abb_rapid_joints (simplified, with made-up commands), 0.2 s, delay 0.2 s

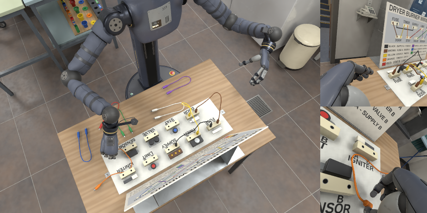R joints 20 61 -18 101 31 -81 40, 517 -504 27, -13 -20 -97, 90 -44 -3, 10, tips 15 29 124, 15 65 125, 6 44 74, -10 40 66, -21 39 60. L joints 23 36 3 96 89 -78 13, 539 235 140, -15 -79 -59, -96 25 -9, 96, tips 15 12 123, 21 -106 124, 4 -106 125, -13 -107 122, -28 -104 102. Torso joints 671. Camera 941 -442 1131, -42 20 -89, 51 86 -4
T_ROB_R: MoveAbsJ [20.0,61.2,-18.0,100.8,30.8,-81.2,39.5], v10, fine, tool0;
T_ROB_R: g_MoveTo 10.2;
T_ROB_R: Set_thumb [15.1,29.0,124.3];
T_ROB_R: Set_index [15.3,64.6,125.3];
T_ROB_R: Set_middle [6.2,43.8,73.9];
T_ROB_R: Set_ring [-9.7,40.4,65.7];
T_ROB_R: Set_little [-21.0,39.0,59.8];
T_ROB_L: MoveAbsJ [23.3,35.6,3.0,95.8,88.7,-78.3,12.9], v10, fine, tool0;
T_ROB_L: g_MoveTo 96.0;
T_ROB_L: Set_thumb [15.0,12.0,123.1];
T_ROB_L: Set_index [21.1,-105.7,124.2];
T_ROB_L: Set_middle [4.0,-106.2,125.3];
T_ROB_L: Set_ring [-12.5,-106.9,121.5];
T_ROB_L: Set_little [-28.1,-104.4,102.2];
Set_torso [671.1];

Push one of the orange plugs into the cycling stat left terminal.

T_ROB_R: MoveAbsJ [21.8,60.9,-21.9,102.2,26.8,-82.6,35.8], v80, fine, tool0;
T_ROB_R: g_MoveTo 10.0;
T_ROB_R: Set_thumb [14.8,28.6,124.3];
T_ROB_R: Set_index [14.7,64.0,125.6];
T_ROB_R: Set_middle [6.1,43.9,74.1];
T_ROB_R: Set_ring [-9.7,40.6,65.7];
T_ROB_R: Set_little [-20.8,38.9,59.8];
